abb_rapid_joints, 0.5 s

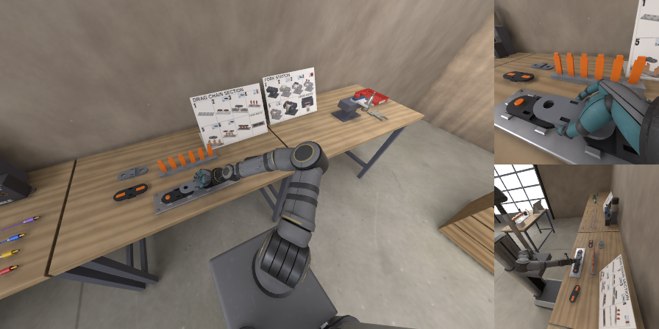R joints 55 64 61 116 -15 -6 3, 518 145 41, -1 73 -68, 100 0 0, 35, tips 13 6 105, 13 69 105, 5 38 52. Torso joints 535. Base. Head -26 49. Camera 11 124 685, 59 -29 -75, -44 -90 0
MoveAbsJ [54.5,64.3,60.8,116.5,-15.0,-5.8,3.3], vmax, fine, tool0;
g_MoveTo 34.9;
Set_thumb [12.8,6.0,104.9];
Set_index [12.8,69.1,105.3];
Set_middle [5.2,37.8,52.4];
Set_torso [535.4];
Set_base [0.0,0.0,0.0];
Set_head [-25.8,48.6];

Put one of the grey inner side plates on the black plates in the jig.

MoveAbsJ [55.3,66.0,60.6,116.0,-16.3,-5.2,2.4], vmax, fine, tool0;
g_MoveTo 19.8;
Set_thumb [13.9,20.4,104.0];
Set_index [14.1,55.0,103.4];
Set_middle [5.2,37.9,52.3];
Set_head [-25.7,48.7];
